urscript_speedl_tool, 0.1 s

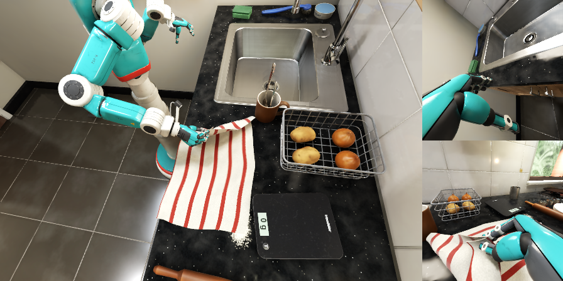R -61 518 304, 69 61 39, 55 -9 -83, 0, tips 10 20 82, 15 29 81, 3 31 83, -8 28 80, -18 30 72. L -155 496 756, 0 100 0, -82 0 -58, 63, tips 10 8 81, 14 -69 82, 3 -70 83, -8 -70 80, -19 -69 68. Camera 625, -8 88 47, 100 9 0

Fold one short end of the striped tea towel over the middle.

speedl(in_tool([-0.070, 0.045, -0.022, -0.22, 0.41, 0.24]), a=5) # right
rq_move(255) # right
set_thumb([0.000, 0.000, 0.000]) # right
set_index([0.000, 0.000, 0.000]) # right
set_middle([0.000, 0.000, 0.000]) # right
set_ring([0.000, 0.000, 0.000]) # right
set_little([0.000, 0.000, 0.000]) # right
speedl(in_tool([0.000, 0.000, 0.000, 0.00, 0.00, 0.00]), a=5) # left
rq_move(0) # left
set_thumb([0.000, 0.000, 0.000]) # left
set_index([0.000, 0.000, 0.000]) # left
set_middle([0.000, 0.000, 0.000]) # left
set_ring([0.000, 0.000, 0.000]) # left
set_little([0.000, 0.000, 0.000]) # left
